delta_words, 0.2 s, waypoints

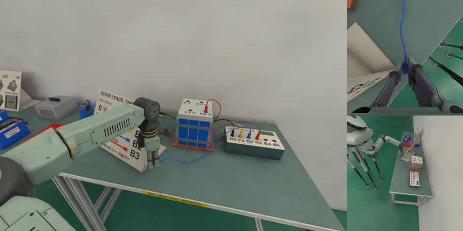R -87 484 423, 1 100 -3, 36 -4 -93, 12. Base. Head 21 32. Camera 569, 0 52 85, 100 0 0

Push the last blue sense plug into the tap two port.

R right 28 up 31 away 17 tipaway 5 ccw 2 tipright 8 close 12 B500500500
